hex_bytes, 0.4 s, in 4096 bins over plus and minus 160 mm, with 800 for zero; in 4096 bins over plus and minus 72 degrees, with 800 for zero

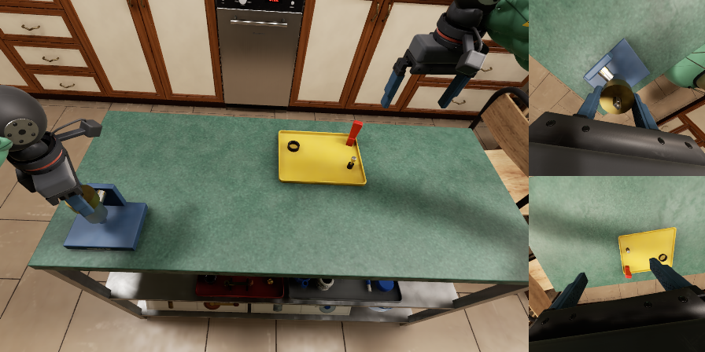R 317 340 438, 0 100 0, -100 0 -5, 110. L -335 480 277, 0 100 0, 57 0 -82, 51. Camera 619, 4 81 58, 100 -5 0

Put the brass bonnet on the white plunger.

80080080080080080000080080C82D800800800913
